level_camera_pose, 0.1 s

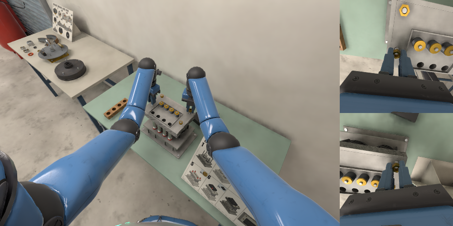R 110 660 542, 0 100 0, 94 0 -33, 16. L -99 657 602, 0 100 0, 76 0 -65, 16. Base. Camera 924, 0 79 62, 100 0 0
R527665385500600500594500467016 L475664400500600500576500435016 B500500500

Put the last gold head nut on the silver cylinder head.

R527665385500600500594500467000 L475664400500600500576500435000
